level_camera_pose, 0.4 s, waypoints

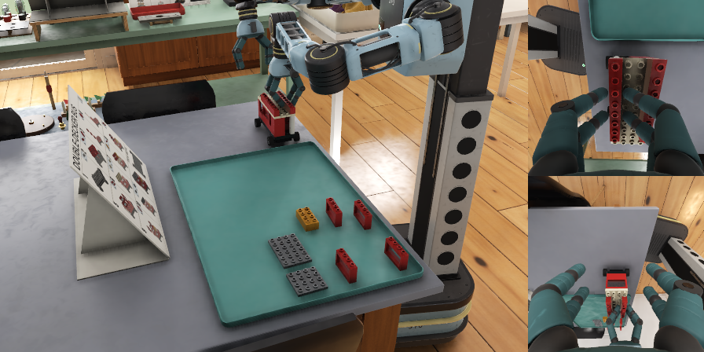R -47 591 1661, 11 94 -33, 95 -1 31, 80, tips 19 -48 131, 19 48 131, -19 48 131, -19 -48 131. L 43 635 1459, 2 100 1, -95 2 -30, 19, tips 19 17 129, 19 -18 131, -19 -18 130, -19 17 130. Base. Camera 1510, -2 52 85, 100 3 0
R488648665511594467595499531080t500500500i500500500m500500500r500500500 L511659615502600501405502470019t500500500i500500500m500500500r500500500 B500500500

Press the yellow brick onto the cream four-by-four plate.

L511653615502600501405502470024t500503501i500499500m500498500r500503501
